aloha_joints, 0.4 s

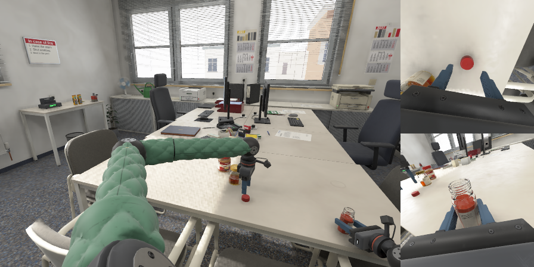R joints 52 -4 -60 65 -90 26 -49, 871 426 41, 26 95 -18, 97 -26 0, 42. L joints 42 86 -47 96 86 -85 137, 642 743 69, 0 0 -100, -79 -62 0, 63. Torso joints 529. Camera 100 93 612, 40 86 -32, 91 -42 0
[0.738, 1.493, -0.818, 1.673, 1.497, -1.489, 2.396, 0.58, 0.916, -0.070, -1.052, 1.137, -1.563, 0.457, -0.849, 0.38, 0.529]

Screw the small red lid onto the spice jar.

[0.709, 1.475, -0.834, 1.657, 1.479, -1.454, 2.387, 0.54, 0.916, -0.071, -1.052, 1.136, -1.562, 0.456, -0.851, 0.29, 0.529]
